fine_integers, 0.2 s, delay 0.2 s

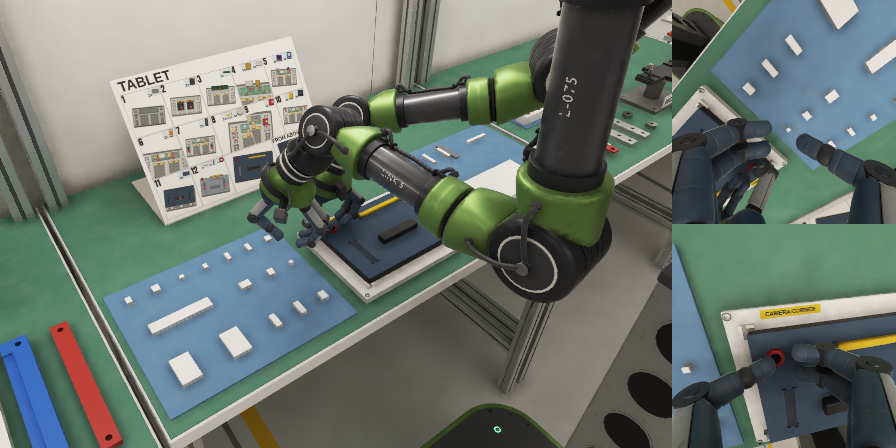R 472 173 36, 0 -16 -99, 0 -99 16, 15, tips 0 -17 130, 12 16 130, -12 15 130. L 422 310 101, 0 0 -100, 72 69 0, 23, tips 0 20 129, 12 -20 130, -12 -20 131. Base. Camera -182 676 722, 61 -47 -64, -60 -80 2
47195,17337,3563,29810,59,62,1531,0,-1682,12979,1151,1587,13037,-1151,1531,13018,42225,31008,10113,12379,28870,-39,2315,0,2043,12907,1152,-1993,13025,-1151,-1972,13050,0,0,0

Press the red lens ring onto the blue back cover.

47172,17393,3040,29817,57,62,1551,0,-1649,12983,1152,1563,13023,-1151,1521,13013,42231,31004,10107,12382,28874,-23,2318,0,2110,12889,1151,-2004,13017,-1152,-1983,13042,4,-12,-3
